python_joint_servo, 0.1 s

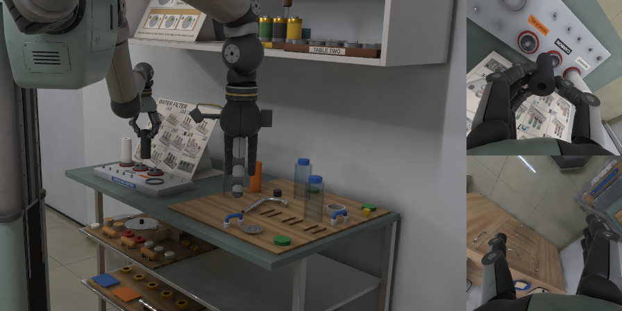R joints 116 53 -126 116 -70 8 59, 467 -300 321, 0 0 -100, 0 100 0, 126, tips 0 -75 145, 23 74 147, 0 74 147, -23 74 147. L joints 3 28 96 77 -18 -106 -87, 77 781 178, 2 0 -100, -99 17 -2, 34, tips 0 23 144, 23 -20 145, 0 -28 147, -23 -18 145. Torso joints 903. Base. Camera 492 -1334 614, -4 97 -23, 100 4 2
right.servo_j([2.028, 0.930, -2.205, 2.019, -1.225, 0.131, 1.027])
right.gripper.move(0.126)
right.move_thumb(0.000, -0.075, 0.145)
right.move_index(0.023, 0.074, 0.147)
right.move_middle(0.000, 0.074, 0.147)
right.move_ring(-0.023, 0.074, 0.147)
left.servo_j([0.058, 0.496, 1.674, 1.343, -0.319, -1.846, -1.521])
left.gripper.move(0.034)
left.move_thumb(0.000, 0.023, 0.144)
left.move_index(0.023, -0.020, 0.145)
left.move_middle(0.000, -0.028, 0.147)
left.move_ring(-0.023, -0.018, 0.145)
torso.move(0.903)
base.move(0.000, 0.000, 0.000)

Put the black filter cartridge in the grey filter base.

right.servo_j([2.027, 0.928, -2.205, 2.016, -1.225, 0.132, 1.025])
left.servo_j([0.017, 0.549, 1.711, 1.229, -0.302, -1.790, -1.518])
left.gripper.move(0.019)
left.move_thumb(0.000, 0.014, 0.141)
left.move_index(0.023, -0.017, 0.144)
left.move_middle(0.000, -0.013, 0.143)
left.move_ring(-0.023, -0.017, 0.145)
